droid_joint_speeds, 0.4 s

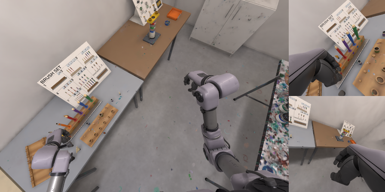R joints 6 17 135 15 -102 12, 440 -311 1120, 0 1 -100, 100 0 0, 24, tips 15 27 124, 22 66 125, 5 66 125, -11 40 66, -27 38 60. L joints -26 33 118 5 -59 43, 364 421 943, 1 0 -100, -94 -35 -1, 6, tips 15 -35 124, 21 -56 125, 5 -54 125, -12 -43 56, -28 -40 51. Torso joints 597. Base. Head -14 68. Camera 216 -13 1685, 37 -9 -93, -23 -97 0

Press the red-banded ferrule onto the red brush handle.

[0.00, 0.00, 0.00, 0.00, 0.00, 0.00, 0.75, 0.000, 0.000, 0.000, 0.000, 0.000, 0.000, 0.000, 0.000, 0.000, 0.000, 0.000, 0.000, 0.000, 0.000, 0.000, 0.76, -0.07, -0.29, 0.38, -0.36, -0.55, 1.00, 0.000, 0.000, 0.000, 0.000, 0.000, 0.000, 0.000, 0.000, 0.000, 0.000, 0.000, 0.000, 0.000, 0.000, 0.000, 0.000, 0.000, 0.000, 0.000, 0.00, 0.00]
